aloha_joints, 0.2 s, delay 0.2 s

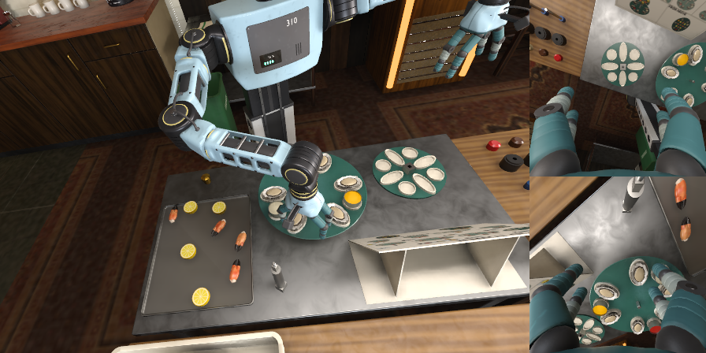R joints 77 31 -80 74 -101 90 6, 560 -164 222, 0 0 -100, -80 -60 0, 91, tips 19 -54 131, 19 54 131, -19 53 131, -19 -53 131. L joints 110 68 -88 98 -80 109 -58, 451 355 427, 0 0 -100, 0 -100 0, 112, tips 19 66 131, 19 -66 131, -19 -66 131, -19 66 131. Torso joints 812. Base. Camera 864 -310 824, -63 14 -77, 39 91 -15
[1.917, 1.192, -1.536, 1.711, -1.388, 1.904, -1.019, 1.00, 0.019, 0.066, 0.131, 0.019, -0.066, 0.131, -0.019, -0.066, 0.131, -0.019, 0.066, 0.131, 1.350, 0.534, -1.403, 1.297, -1.767, 1.568, 0.098, 0.82, 0.019, -0.054, 0.131, 0.019, 0.054, 0.131, -0.019, 0.053, 0.131, -0.019, -0.053, 0.131, 0.812, 0.000, 0.000, 0.000]

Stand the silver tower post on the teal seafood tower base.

[1.917, 1.192, -1.536, 1.710, -1.388, 1.904, -1.020, 1.00, 0.019, 0.066, 0.131, 0.019, -0.066, 0.131, -0.019, -0.066, 0.131, -0.019, 0.066, 0.131, 1.370, 0.584, -1.388, 1.082, -1.751, 1.554, -0.147, 0.97, 0.019, -0.063, 0.131, 0.019, 0.063, 0.131, -0.019, 0.062, 0.131, -0.019, -0.063, 0.131, 0.812, 0.000, 0.000, 0.000]
